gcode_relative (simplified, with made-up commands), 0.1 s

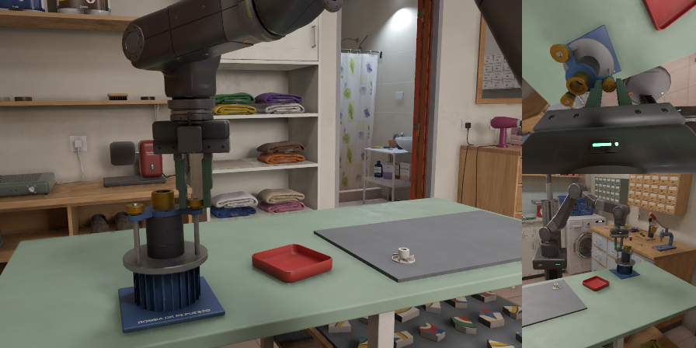R 495 460 175, -1 0 -100, 5 -100 0, 25. Camera -165 350 318, 99 1 -16, 1 -100 -1

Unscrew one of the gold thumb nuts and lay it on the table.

G91 G1 X0.0 Y0.0 Z0.0 A0.3 B0.0 C6.9 S20.0
